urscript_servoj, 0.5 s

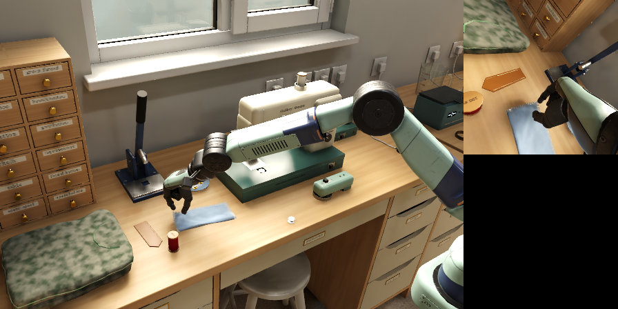R joints 54 54 11 63 -28 30 28, 527 -565 35, 0 0 -100, 54 -84 0, 9, tips 15 29 125, 15 64 125, 6 44 74, -10 40 66, -21 39 59. Camera 887 263 771, -46 -72 -53, -85 52 3
servoj([0.9366, 0.9353, 0.1979, 1.0969, -0.4942, 0.5209, 0.4914])
rq_move(230)
set_thumb([0.015, 0.029, 0.125])
set_index([0.015, 0.064, 0.125])
set_middle([0.006, 0.044, 0.074])
set_ring([-0.010, 0.040, 0.066])
set_little([-0.021, 0.039, 0.059])

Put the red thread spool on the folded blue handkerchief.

servoj([0.8240, 0.8444, 0.1105, 1.1280, -0.5273, 0.6205, 0.7142])
rq_move(229)
set_thumb([0.015, 0.029, 0.124])
set_index([0.015, 0.064, 0.126])
set_little([-0.021, 0.040, 0.060])
